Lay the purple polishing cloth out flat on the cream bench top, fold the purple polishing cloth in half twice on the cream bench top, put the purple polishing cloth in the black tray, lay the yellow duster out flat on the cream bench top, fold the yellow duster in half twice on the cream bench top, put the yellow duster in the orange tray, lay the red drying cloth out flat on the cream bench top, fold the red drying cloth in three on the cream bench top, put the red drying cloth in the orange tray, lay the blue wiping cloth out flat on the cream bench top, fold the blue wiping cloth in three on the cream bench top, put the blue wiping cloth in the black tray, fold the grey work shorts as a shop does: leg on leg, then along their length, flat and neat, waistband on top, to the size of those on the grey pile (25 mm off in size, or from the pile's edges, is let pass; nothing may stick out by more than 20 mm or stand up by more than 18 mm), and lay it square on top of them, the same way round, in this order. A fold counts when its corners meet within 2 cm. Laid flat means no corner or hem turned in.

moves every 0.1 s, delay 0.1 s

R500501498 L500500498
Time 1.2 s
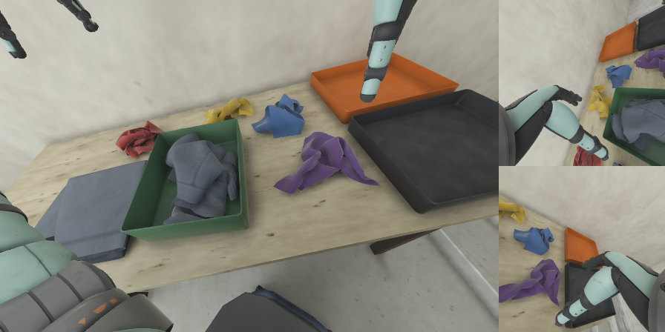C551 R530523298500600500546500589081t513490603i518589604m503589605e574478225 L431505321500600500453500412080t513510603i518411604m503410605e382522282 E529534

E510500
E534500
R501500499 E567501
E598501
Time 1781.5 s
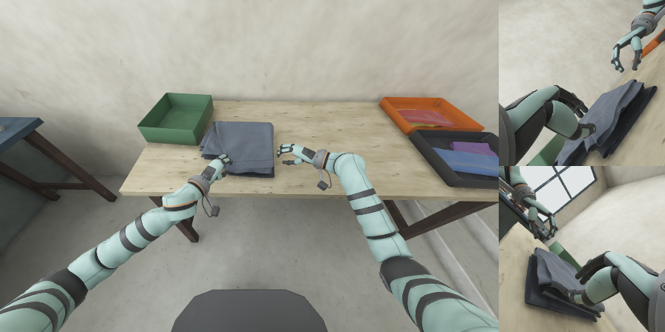C550 R529608351444575535436433539020t513523604i518555605m504555606e588612261 L481608340533569564468572439021t513477604i517443605m504444605e400609253 E500540

R505478504t500503499m500498499 L490477509i500504500
R504479504499500499500t500509497i500494498m500496498 L490478510499501501500t500496499i500502500m500501500
R501484505496501496500t500501500i500499500m500499500 L491484511495503504500t500499500m500501500
R497489506494503492500t500506499i500496499m500498500 L493489512491504507500t500495499i500502500m500501500
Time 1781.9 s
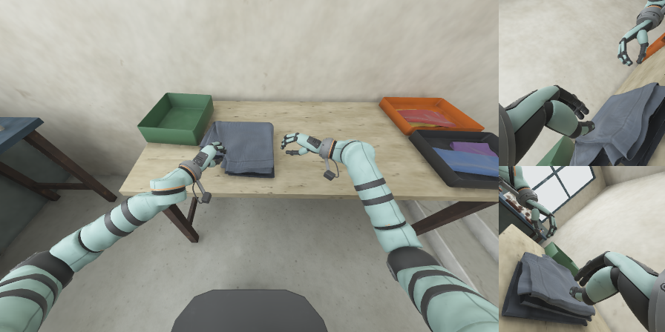C550 R531599353445576534436436541008t513529603i518550604m504551604e592607265 L476598345533571562466570438013t513473604i517447605m504447605e395600260 E500540

R495491507493504490500t501511497i499493498m500497499 L493491513489505509500t501489497i500507498m500504499
R495491507492504490500t500497501i500502500m500502500 L493491512489505509500t500502500i501500500m499500500
R494491507492504491500m500503501 L493491512489505508500m500499500
R494491507493503490500i500506502 L493491512488505508500i500497501
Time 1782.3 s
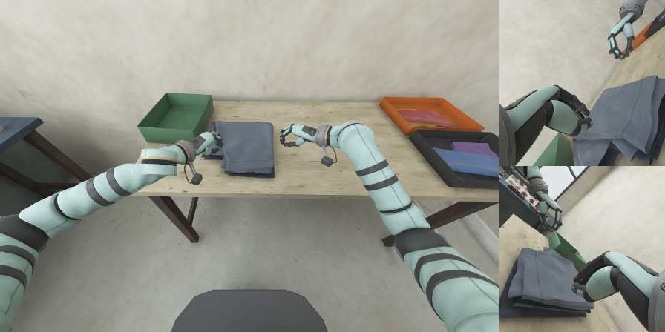C550 R530595356459587527430451552005t513532603i518548604m504550604e595599273 L473594350527584548453555431007t513469603i518450604m503449605e388581272 E500540

R495491507493503490500 L493490513488504508500
R495491507492504490500e494479521 L493490512489505508500
R494492507492504490500 L493490512489505508500
R493491507493504491500 L493491512489504508500
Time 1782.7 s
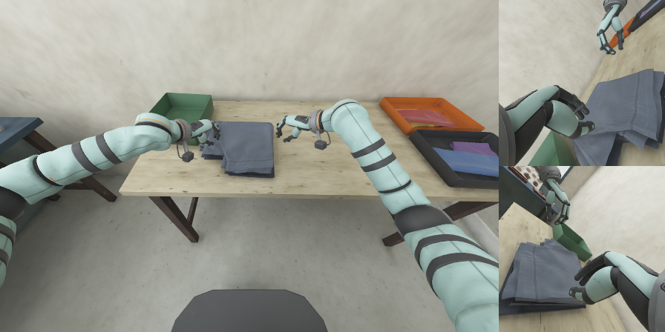C550 R528591359474595518427469561013t513527604i517553606m504552605e594589282 L470591355519593531442536427013t513474604i518448605m504448605e388563280 E500540

R494491507493504491500 L494491512489505508500
R495491507492503490500 L494491512488505508500
R495492507492503490500 L494492512488505508500
R494492507493504491500 L495493511489504508500
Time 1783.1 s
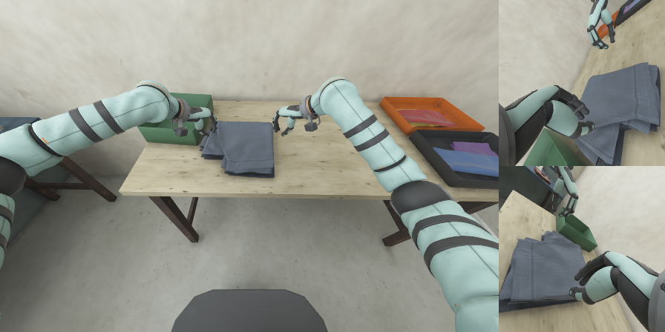C550 R526587363489599507427487567013t513526604i517553606m504552605e589579291 L466587361508599512434515427013t513474604i518448605m504448605e393552287 E500540

R495493505494503492500 L496494508492503507500
R498495503496502494500 L497495505494503505500
R499497500 L498497502
hold
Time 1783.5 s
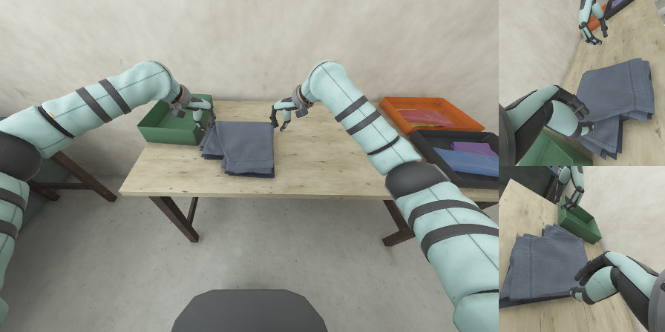C550 R524585365500600499429500571013t513526604i517553606m504552605e584570296 L464584364500600500429500429013t513474604i518448605m504448605e400547292 E500540

hold
R500501499
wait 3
R500501499
hold
hold
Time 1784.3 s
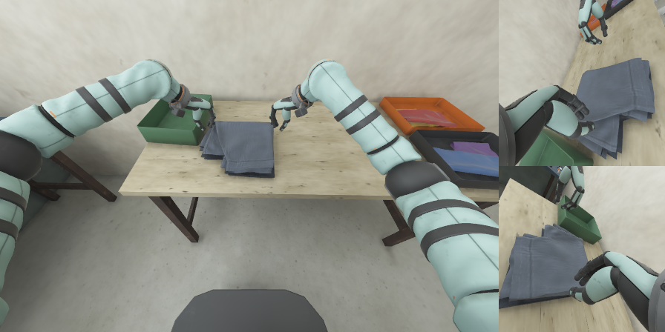C550 R524585365500600499429500571013t513526604i517553606m504552605e583570297 L464584364500600500429500429013t513474604i518448605m504448605e400547292 E500540

hold
B503500500
B514500500
B527500500
B538500500
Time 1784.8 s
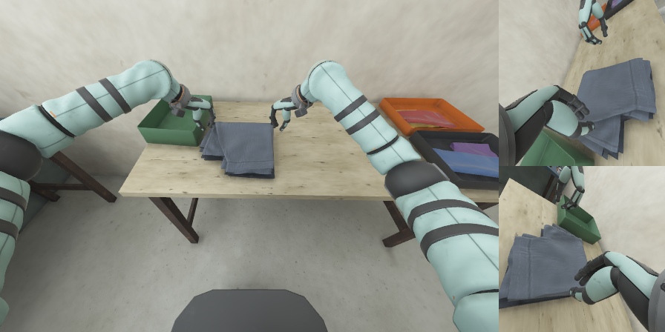C550 R524584365500600500429500571013t513526604i517553606m504552605e583570299 L464584365500600501429501429013t513474604i518448605m504448605e401548294 E500540

B544500500
B545500500
B540500500
B530500501
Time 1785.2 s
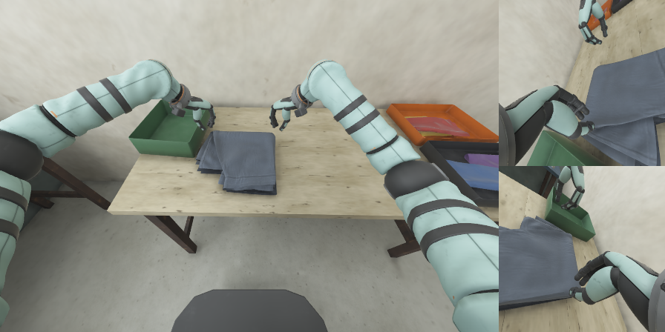C550 R524585365500600499429500571013t513526604i517553606m504552605e583569296 L464585364500600500429500429013t513474604i518448605m504448605e401547291 E500540

B517500501
hold
R501498495
hold
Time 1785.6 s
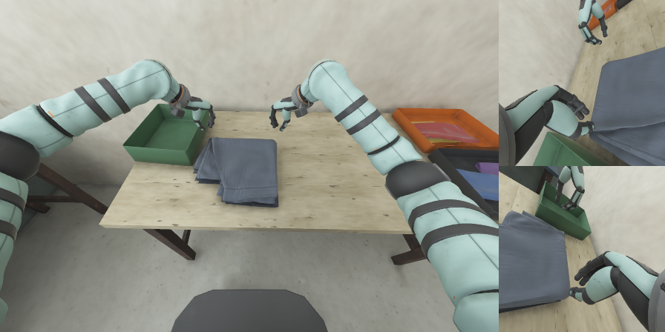C550 R524585364500600499429500571013t513526604i517553606m504552605e584569295 L464584363500600500429500429013t513474604i518448605m504448605e400547290 E500540

hold
hold
hold
hold
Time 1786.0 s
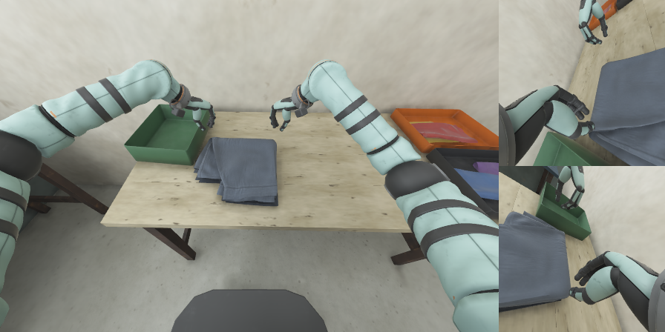C550 R524585365500600499429500571013t513526604i517553606m504552605e583570297 L464584364500600500429500429013t513474604i518448605m504448605e401547292 E500540

hold
hold
hold
R498505500 L502505501
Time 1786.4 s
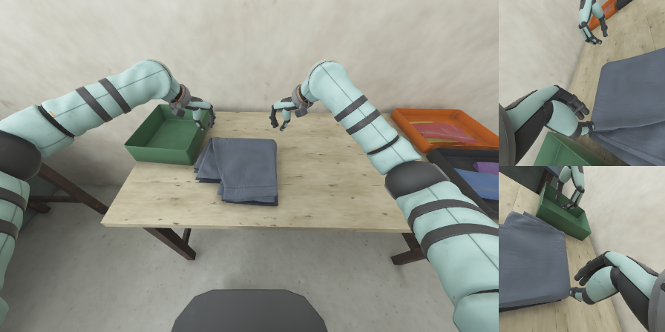C550 R524585365500600500429500571013t513526604i517553606m504552605e584570297 L464584364500600501429500429013t513474604i518448605m504448605e400547292 E500540

R495510501 L504510502
R492515502 L506516503
R490519503 L507521505
R488521503 L508522505
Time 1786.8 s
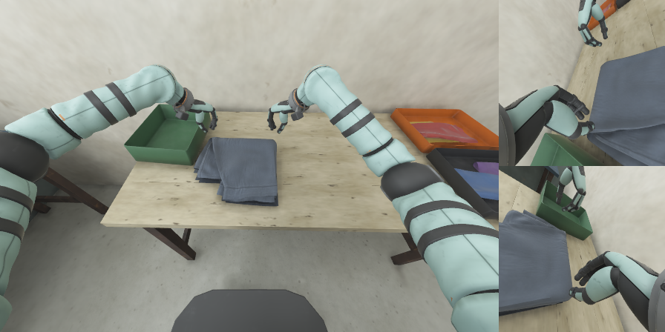C550 R522589366500600499429500571013t513526604i517553606m504552605e582571297 L466588366500600500429500429013t513474604i518448605m504448605e402550293 E500540

R489521503 L507522505
R489521502 L507522504
R489522502 L508522505
R489522502501500499500 L508521506
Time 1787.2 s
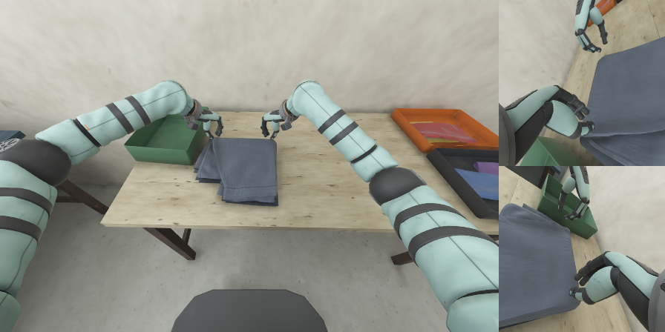C550 R517598367500600499429500571013t513526604i517553606m504552605e577575297 L469598368500600500429500429013t513474604i518448605m504448605e406555295 E500540

R491521502 L507521505
R493518500 L505519503500500500500
R497515499 L502515501
R500513498 L501512499
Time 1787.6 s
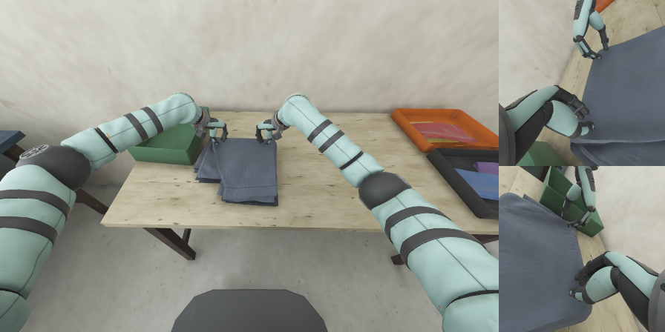C550 R513607368501600500429501571013t513526604i517553606m504552605e573579296 L472607371500600500429500429013t513474604i518448605m504448605e411560296 E500540

R500512498 L501512498
R501510499 L501510499
R501507500 L501507499
L500504499
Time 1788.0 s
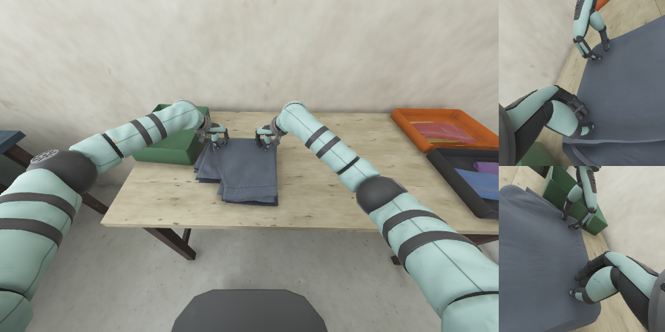C550 R513612368501600500429501571013t513526604i517553606m504552605e573581295 L472612371500600500429500429013t513474604i518448605m504448605e412563296 E500540

Lt500497500i500502500
Lt500492498i500505498m500502499
Lt501488496i500508497m500504498
Lt501492497i500505498m500503499
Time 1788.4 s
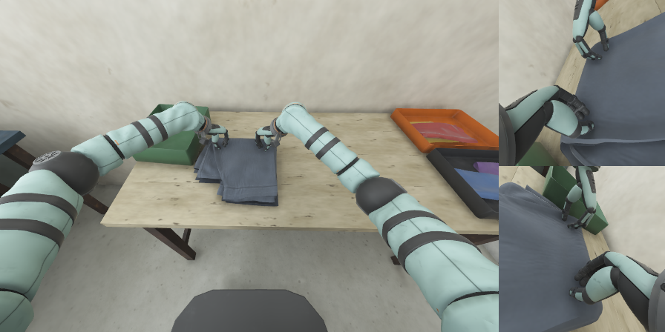C550 R513613368501600500429501571013t513526604i517553606m504552605e573582295 L472613371500600500429500429009t513471604i518450605m504448605e412563296 E500540

Lt499507502i500495502m500498501
R500501499 L500501499
R500500499 L500500499
Lt500503501
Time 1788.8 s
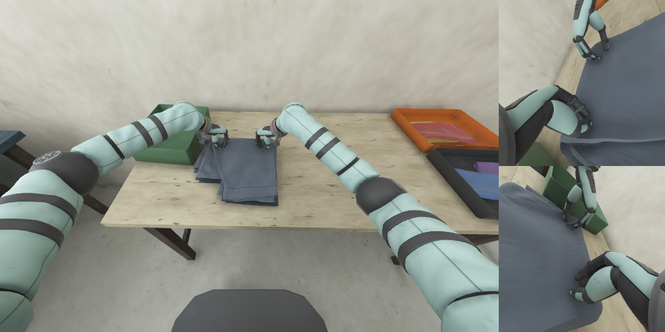C550 R513613368501600500429500571013t513526604i517553606m504552605e573582295 L472613371500600500429500429008t513470604i518450605m504449604e412563296 E500540

Li500499500
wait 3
R501501500 L501501500
R501502501 L501502502
L501502503
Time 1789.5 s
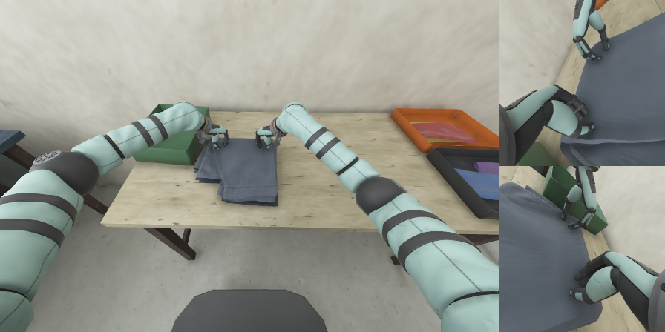C550 R513613369501600500429501571013t513526604i517553606m504552605e573582295 L472613371500600500429500429013t513474605i518448605m504448605e412563296 E500540

R500502501 L501502503
R501502501 L500501503
R501501501 L501501503
R500501501 L501502503
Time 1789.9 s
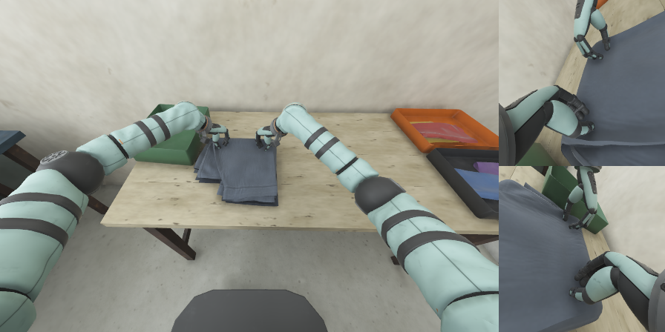C550 R513614370501600500429501571013t513526604i517553606m504552605e572581295 L472614373500600500429500429013t513474605i518448605m504448605e414564297 E500540

R500502501 L501502502
R501502501 L500502502
R501502501 L500501503
L501501503m499500501
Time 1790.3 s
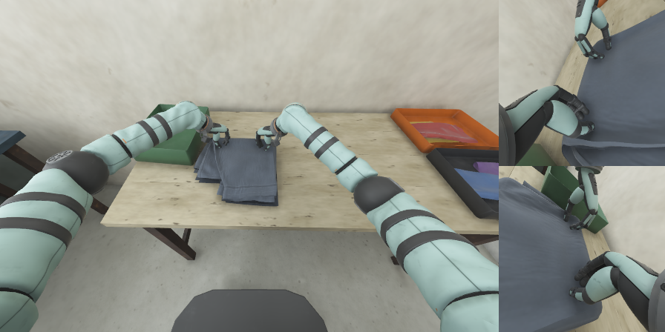C550 R513614370501600500429501571013t513526604i517553606m504552605e571581295 L472614375500600500429500429013t513474605i518448605m504448605e416564298 E500540

R501501501 L501502503
R501502502 L501502503
L500502503m500498501
hold
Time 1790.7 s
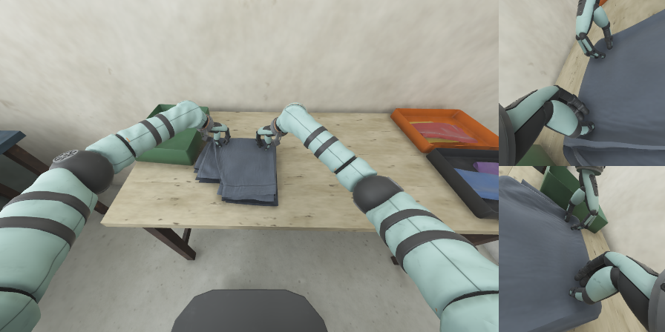C550 R513615371501600500429500571013t513526604i517553606m504552605e571581296 L473615376500600500429500429012t513474605i518448605m503449605e419565298 E500540

L500501500
Lm500497501
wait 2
R501501501m499501500 L500501501m500497501
R501502501 L500501502
R500502501 L501502502m500497501
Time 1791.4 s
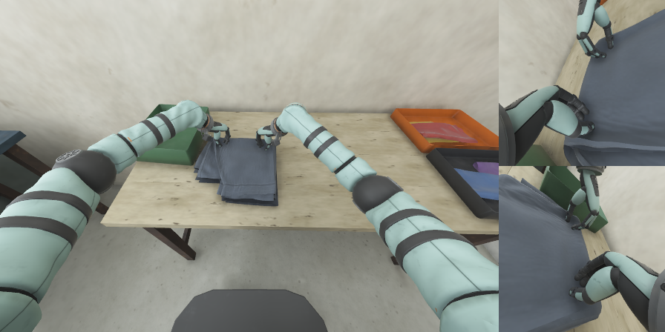C550 R514615372501600500429500571013t513526604i517553606m503552605e570581296 L473615377500600500429500429013t513474605i518448605m504449605e419565299 E500540

R500501501t499500500 L501502502
R501501502 L501501502i500499501m500497501
R501502502m500501500 L500501502
R500502501500499501500 L500502502
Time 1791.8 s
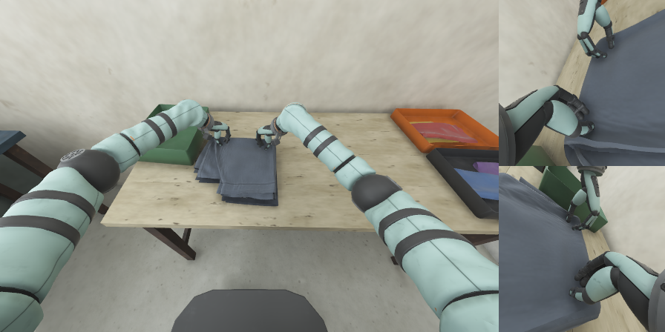C550 R514615373501600500429501571013t513526604i517553606m503552605e570580296 L473615378500600500429500429013t513473605i518448605m504448605e421565299 E500540

R500501501 L500502502
Ri501499500m501501501 Li500499500
L501501500500499500500m499498501
hold
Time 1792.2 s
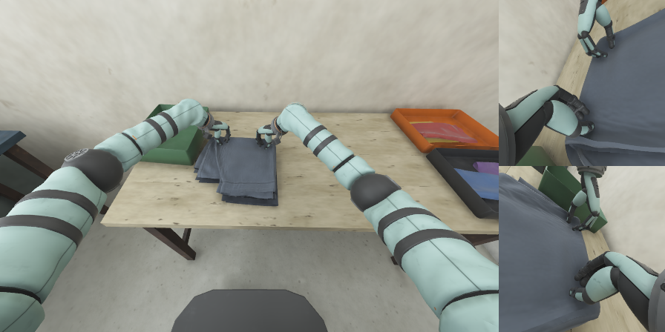C550 R514615373500600500429500570013t513526604i518552606m503552605e569580296 L473615380500600500429500429013t513473604i518448606m504447605e422565300 E500540

Ri500500499 Li500499500
L500502499m500499500
R500503499
Rm499501501 L500503499
R501503500i500500501 Li500498500
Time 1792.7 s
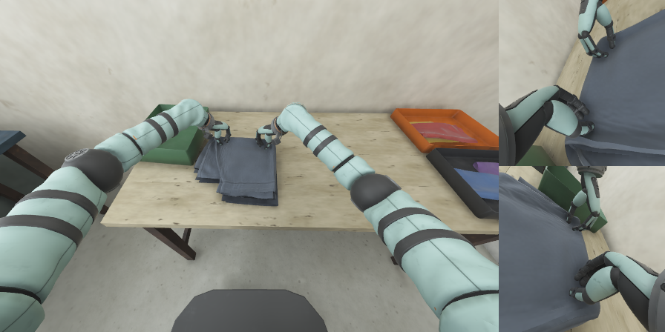C550 R514616373500600500429500570013t513526604i518552605m504552605e569580296 L473615380500600500430500429013t513474605i518448605m503447605e422565300 E500540

R501503500 L500503500
R500504499m500502501 L500504500
Lm501500500
Rt500501501i499501500 L500504499
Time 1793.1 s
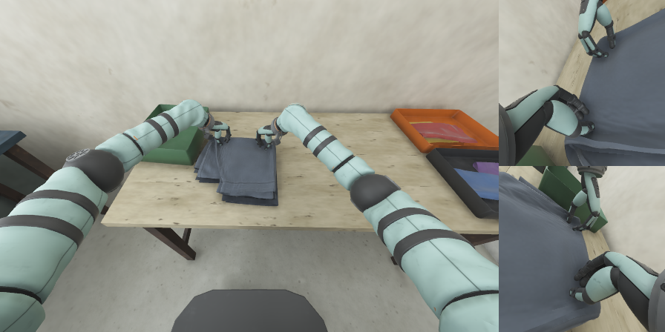C550 R514616374500600500429500570013t513526604i518552606m503552605e569580297 L473616380500600500430500429013t513474605i518448605m503447605e423565300 E500540

hold
Lm500500501
hold
Li500498501
Rt500500499
R500503500i501500500m500503500 L500503500m499500500
R501498500t500499499 L500498500
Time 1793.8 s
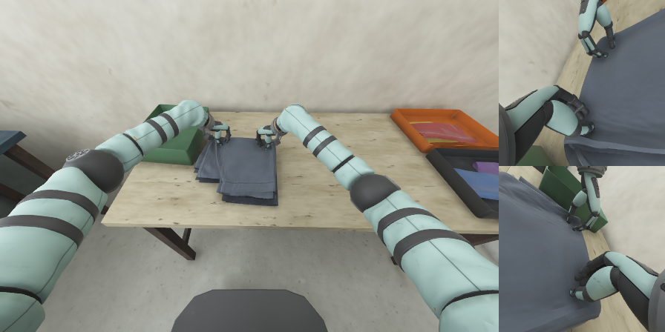C550 R514616374500600500429500570013t512527605i517552605m503552605e569580297 L473616380500600500430500429013t513474605i518448605m504447606e423565300 E500540

R501492500499500499500 L500492500
R500485500 L500484500
R500479499500501500500 L499478499501501500500
R502478496m500499500 L498477494i500501500
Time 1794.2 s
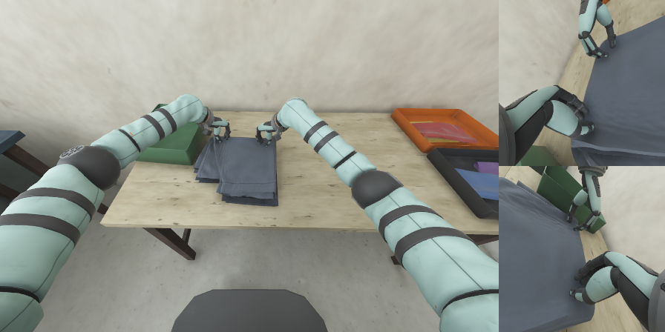C550 R514611373501600499429501570015t513526604i518552605m504554605e569578297 L473610379500600500430500429014t513474605i518446606m503448605e422563299 E500540

R505479493m500498500 L497480490m501500500
R506481491 L494483488
R508483491 L491484485
R509484490 L491484483
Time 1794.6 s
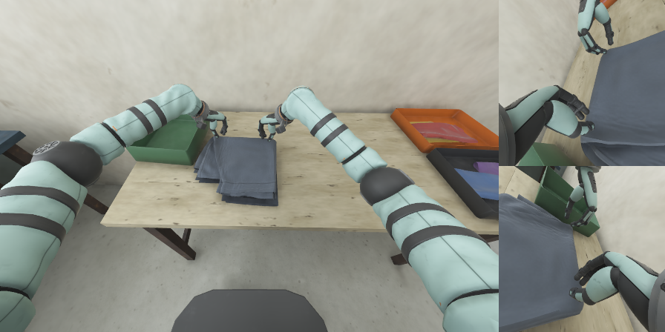C550 R516602371500600500429501571014t513526604i518552605m504553605e573576297 L471602376500600501429501429013t513474605i518447606m504448605e416559298 E500540

R510484490 L491483483
R510484490 L491483484
R509484490 L491484485
R509485490 L492484485
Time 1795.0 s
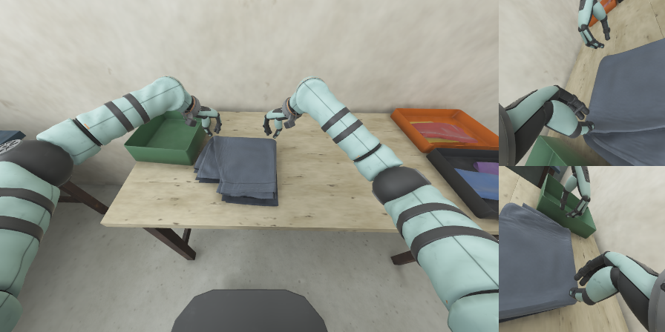C550 R520594367501600500429501571014t513526604i518552605m504552605e579574297 L467594369500600501429501429013t513474605i518447606m504448606e406555295 E500540

R509485490 L493485485
R508488492 L494488488
R506492494 L495492491
L498497495
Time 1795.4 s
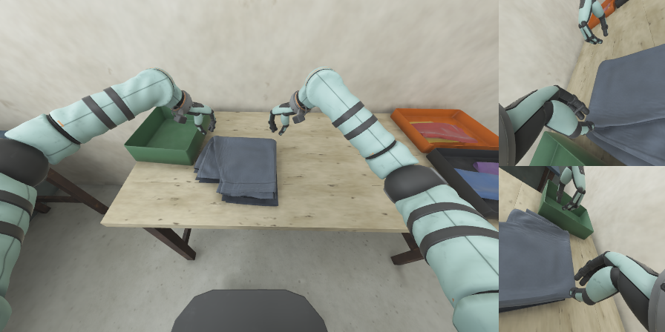C550 R524588363500600500429501571014t513526604i518552605m504552605e584572296 L464588364500600501429501429013t513474605i518447606m504448606e400551292 E500540

L500500498
R500500499
R500500499
hold
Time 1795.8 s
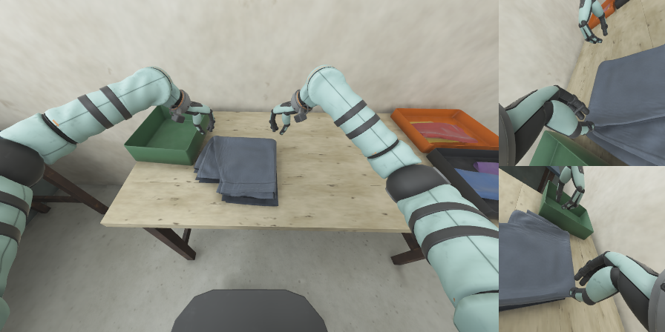C550 R524587363500600499429501571014t513526604i518552605m504552605e585571296 L463587363500600501429501429013t513474605i518447606m504448606e399551291 E500540

hold
B505500500
B516500500
B527500500
B530500501
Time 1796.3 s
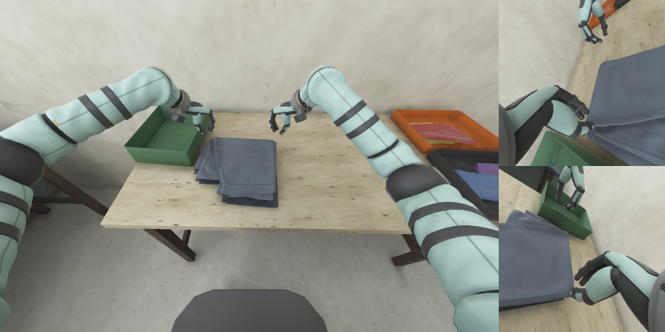C550 R524587364500600500429500571014t513526604i518552605m504552605e585572298 L463587364500600501429501429013t513474605i518447606m504448606e399551293 E500540

B523500501
B511500500
hold
hold
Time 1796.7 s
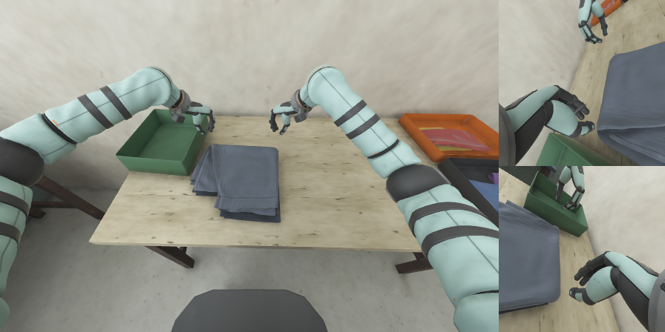C551 R524588362500600498429501571014t513526604i518552605m504552605e585571293 L463588362500600500429500429013t513474605i518447606m504448606e399550288 E500540

hold
hold
hold
hold
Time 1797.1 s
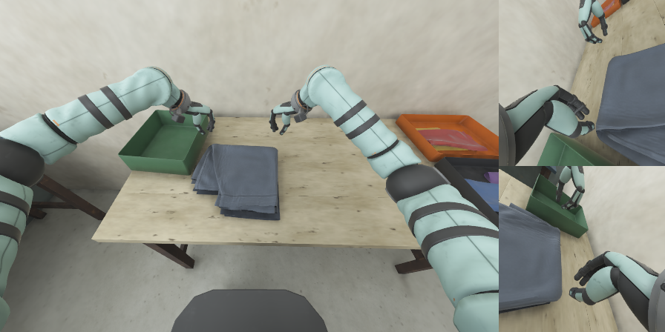C550 R524588363500600499429501571014t513526604i518552605m504552605e585571296 L463587363500600501429500429013t513474605i518447606m504448606e399551291 E500540

hold
hold
hold
R500504500500502500500t500496500i500504500m500504500 L504504501500501500500t500503500i500498500m500497500
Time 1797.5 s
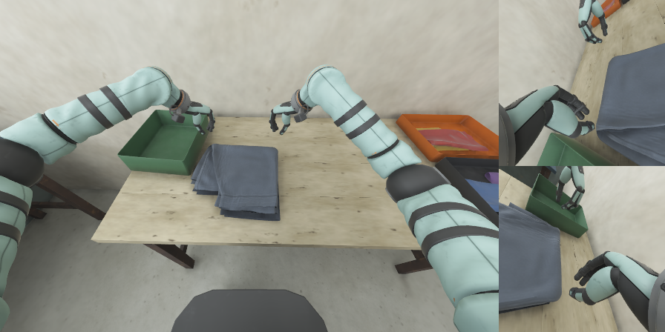C550 R524587363500600499429501571014t513526604i518552605m504552605e585571296 L463587363500600501429501429013t513474605i518447606m504448605e399551291 E500540

R499507499500504500500t500494500i500506500m500506500 L509507502500503500500t500507500i500494500m500494500
R498510498500506500500 L514510503500504500500t500506500
R498512498500507500500m500503500 L518512504500505500500
R498514498501508500500 L520513504500506500500
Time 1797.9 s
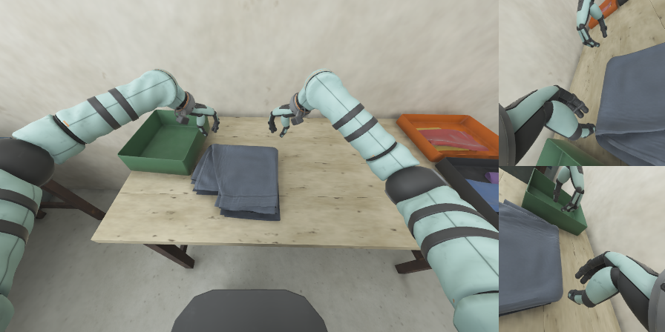C550 R524590363500600499433501574023t512521604i518557605m504558605e585573295 L467590364500600500427500432023t513479605i518443606m504443605e402553293 E500540

R498514498501508500500 L520514503501506500500
R499513498500508500500 L519514503501506500500
R498513498500508500500 L519514504500506500500
R498514498500508500500 L519514504500506500500
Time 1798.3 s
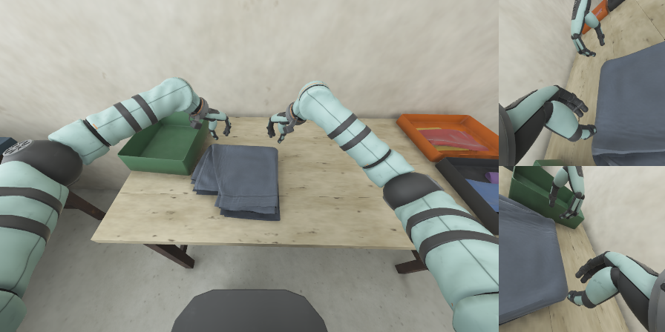C550 R523596362500600500443501582025t512520604i518558605m503559605e585576294 L476596366500600500420500439026t513480605i518441606m504442606e410557296 E500540

R499514498500508500500 L519514504501506500500
R499513498500508500500 L519513504501506500500
R498513498501508500500 L518513503500506500500
R498513499501507500500 L518513503500505500500
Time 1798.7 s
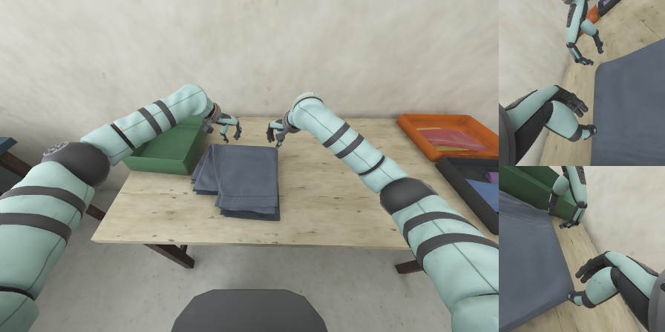C550 R522602362500600499454501589025t512520604i518558605m503559605e584579293 L484602368500600500415500447026t513480605i518441606m504442606e420561299 E500540

R499513499500506500500 L517513503501504500500
R499513499500504500500 L510513501501503500500
R499513499 L502513499
R499513498 L499512498
